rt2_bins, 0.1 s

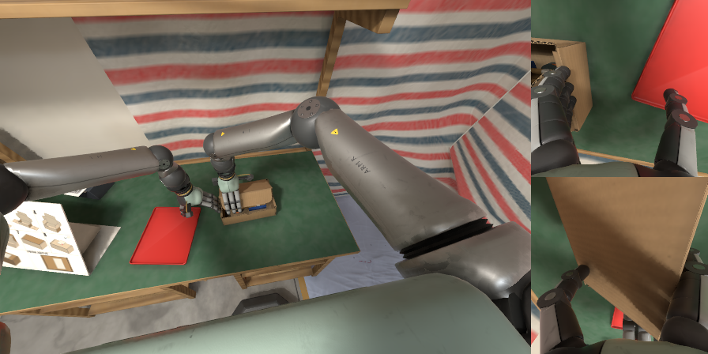R 581 55 850, 9 1 -100, -99 -4 -9, 113, tips 0 -52 145, 23 79 145, 0 78 145, -23 78 144. L 543 190 824, 1 -11 -99, -3 99 -11, 126, tips 0 73 145, 23 -72 146, 0 -72 147, -23 -72 147. Base. Head -10 50. Camera 130 -11 1486, 63 -11 -77, -17 -99 0

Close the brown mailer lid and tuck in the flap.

0 128 128 128 128 128 128 49 128 136 128 128 127 128 128 128 128 128 127 129 128 128 128 128 128 128 28 128 128 128 128 128 128 128 128 128 128 128 128 128 128 128 128 128
